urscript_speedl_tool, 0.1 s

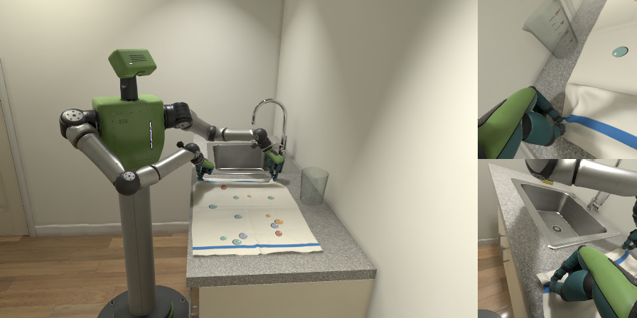R -160 672 1506, -15 97 21, 65 -6 75, 0, tips 14 41 125, 17 53 126, 7 45 63, -10 43 56, -22 42 51. L 213 674 1552, 0 100 0, -86 0 51, 0, tips 14 -39 124, 16 -52 126, 6 -45 63, -10 -43 56, -22 -42 51. Camera 701, 2 36 93, 100 -4 0

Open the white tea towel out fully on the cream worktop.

speedl(in_tool([0.000, 0.003, 0.044, 0.00, 0.00, 0.00]), a=5) # right
rq_move(255) # right
set_thumb([0.000, 0.000, 0.000]) # right
set_index([0.000, 0.000, 0.000]) # right
set_middle([0.000, 0.000, 0.000]) # right
set_ring([0.000, 0.000, 0.000]) # right
set_little([0.000, 0.000, 0.000]) # right
speedl(in_tool([-0.014, 0.009, 0.040, 0.00, 0.00, 0.00]), a=5) # left
rq_move(255) # left
set_thumb([0.000, 0.000, 0.000]) # left
set_index([0.000, 0.000, 0.000]) # left
set_middle([0.000, 0.000, 0.000]) # left
set_ring([0.000, 0.000, 0.000]) # left
set_little([0.000, 0.000, 0.000]) # left
